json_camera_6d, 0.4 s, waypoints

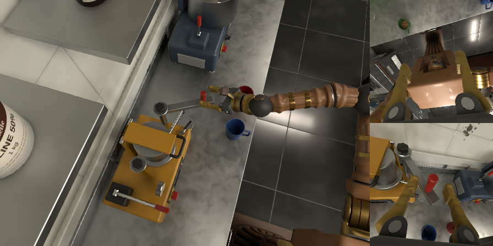R 88 -98 916, -73 -21 65, 50 -81 30, 56. L 202 318 514, 3 37 93, 31 -89 35, 100. Camera 2161, -3 -37 -93
{"right": {"position": [0.088, -0.098, 0.916], "rotation": [-0.463, -0.546, -0.698, 0.502, -0.811, 0.302], "gripper": 0.056}, "left": {"position": [0.202, 0.318, 0.514], "rotation": [-0.951, -0.277, 0.141, 0.309, -0.885, 0.347], "gripper": 0.100}}

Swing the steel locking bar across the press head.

{"right": {"position": [0.065, -0.102, 0.936], "rotation": [-0.460, -0.546, -0.700, 0.494, -0.812, 0.310], "gripper": 0.056}, "left": {"position": [0.202, 0.319, 0.514], "rotation": [-0.950, -0.277, 0.142, 0.310, -0.886, 0.346], "gripper": 0.100}}
